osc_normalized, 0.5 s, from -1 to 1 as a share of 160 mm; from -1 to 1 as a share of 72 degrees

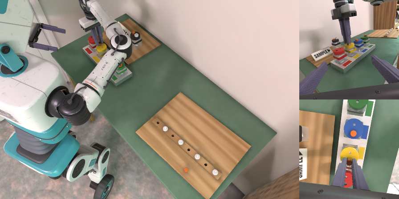R 519 -3 120, 0 0 -100, -90 43 0, 15. L 444 202 118, 33 -92 -21, -94 -33 0, 128. Base. Camera -199 -640 996, 48 23 -84, 43 -90 0

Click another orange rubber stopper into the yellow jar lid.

[0.009, -0.003, -0.025, 0.000, 0.000, 0.000, 0.87, 0.000, 0.000, 0.000, 0.000, 0.000, 0.000, -1.00, 0.000, 0.000, 0.000]
